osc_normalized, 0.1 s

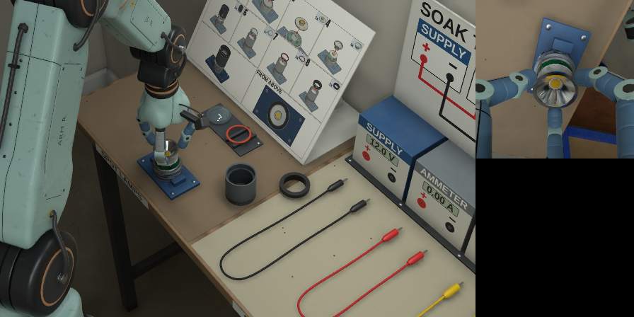R 412 -96 78, 0 0 -100, -53 85 0, 47, tips 0 -30 147, 27 16 146, -29 17 147. Base. Camera -595 -373 1169, 67 9 -73, 14 -99 0

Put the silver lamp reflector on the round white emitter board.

[0.000, 0.001, -0.003, 0.000, 0.000, 0.000, 0.39, 0.000, 0.000, 0.000, 0.000, 0.000, 0.000, 0.000, 0.000, 0.000, 0.000, 0.000, 0.000]
